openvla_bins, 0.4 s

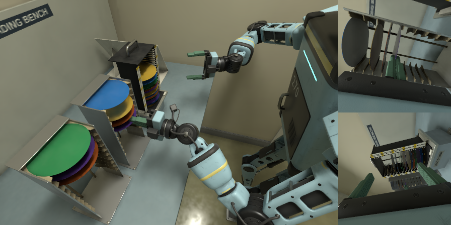R 96 -215 789, -100 8 -1, 5 68 73, 110. L -134 27 616, -95 -21 25, 5 68 73, 0. Base. Camera 694, -4 -68 -73

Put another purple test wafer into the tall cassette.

128 128 128 128 128 128 255 158 134 121 128 128 128 0 128 128 128
